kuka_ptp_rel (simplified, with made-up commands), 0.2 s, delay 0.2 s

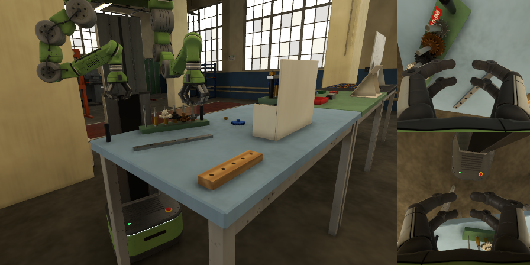R joints -75 -58 36 138 115 154 93, 110 -84 982, 0 0 -100, -12 99 0, 22, tips 18 -19 131, 18 19 130, -18 19 130, -18 -19 130. L joints -5 -13 58 69 117 152 -31, 478 160 975, -1 -1 -100, 89 46 -1, 26, tips 18 21 131, 18 -21 130, -18 -21 130, -18 21 130. Torso joints 807. Base. Camera 1320 -308 1118, -83 48 -27, 51 86 -3

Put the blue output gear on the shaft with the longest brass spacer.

R: PTP_REL {A1 0.07, A2 0.00, A3 -0.03, A4 0.02, A5 0.04, A6 -0.04, A7 -0.04}
L: PTP_REL {A1 5.72, A2 2.96, A3 -3.08, A4 -0.82, A5 1.39, A6 -1.78, A7 2.62}
L: GRIP(27.0)
